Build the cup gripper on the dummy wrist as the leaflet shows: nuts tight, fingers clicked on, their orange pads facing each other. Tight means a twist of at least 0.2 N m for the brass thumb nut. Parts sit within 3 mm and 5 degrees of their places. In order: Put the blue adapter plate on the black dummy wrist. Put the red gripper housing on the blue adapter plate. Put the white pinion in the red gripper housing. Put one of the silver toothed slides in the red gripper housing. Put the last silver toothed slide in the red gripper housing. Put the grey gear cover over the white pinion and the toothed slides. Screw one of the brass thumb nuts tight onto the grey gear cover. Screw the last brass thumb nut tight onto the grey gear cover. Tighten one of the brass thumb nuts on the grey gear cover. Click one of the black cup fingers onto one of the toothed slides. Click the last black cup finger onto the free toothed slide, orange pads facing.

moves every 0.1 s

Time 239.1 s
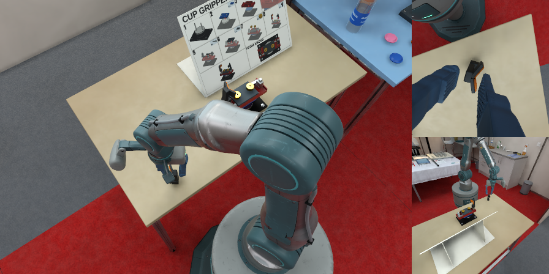C564 R473726331501600500400501500034e529596292

R501508499
R501511500
R501514500
R501513500
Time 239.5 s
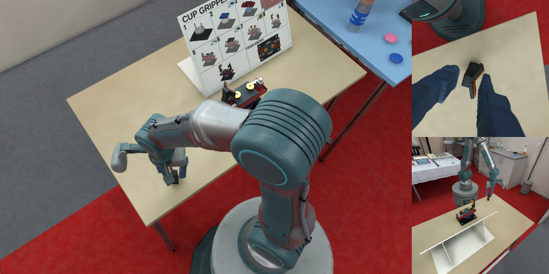C564 R473731331500600500400500500034e526596294

R501510499
R501506499
R501504499500500500467
R502502499
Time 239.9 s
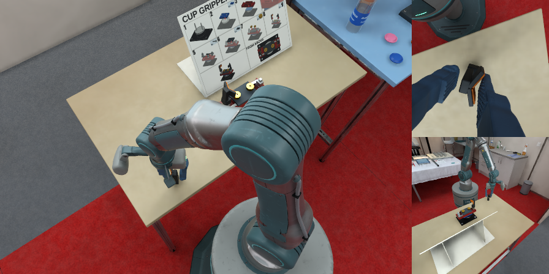C564 R473734331501600500400501500034e523597296

hold
R503499499
R502499500
hold
